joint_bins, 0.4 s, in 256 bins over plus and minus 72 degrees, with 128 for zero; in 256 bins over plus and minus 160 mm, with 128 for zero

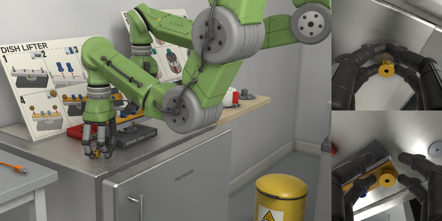R joints -10 -9 73 40 133 130 -91, 521 -123 90, 0 -1 -100, -59 -81 1, 32, tips 18 -24 147, 18 24 147, -18 24 147, -18 -24 146. L joints -11 9 7 95 124 143 59, 481 120 18, 0 -1 -100, -25 97 -1, 0, tips 18 4 145, 18 -6 146, -18 -17 146, -18 17 146. Torso joints 778. Base. Camera -214 927 422, 51 -82 -27, -85 -53 1

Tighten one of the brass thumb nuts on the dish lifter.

126 130 135 115 132 122 61 66 128 128 128 128 128 128 128 128 128 128 128 128 128 128 128 128 128 128 128 0 128 128 128 128 128 128 128 128 128 128 128 128 128 128 128 128
